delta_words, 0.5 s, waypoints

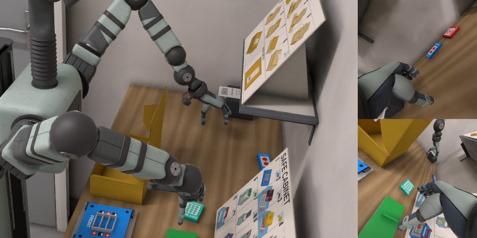R 113 909 977, 0 100 0, 33 0 94, 81, tips 12 -10 103, 18 89 104, 3 89 106, -11 91 103. L 218 937 1443, 14 99 -2, -99 14 -2, 64, tips 12 -1 105, 17 -77 106, 4 -78 106, -11 -78 102. Base. Camera 1812, 6 54 84, 99 -10 0

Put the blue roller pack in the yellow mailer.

R right 31 down 53 away 112 tipaway 0t500500500i500500501m500500500r500500500 L right 176 down 46 near 94 tipnear 1 ccw 1 tipright 5 close 1t500500500i500500500m500500500r500500500 B500500500
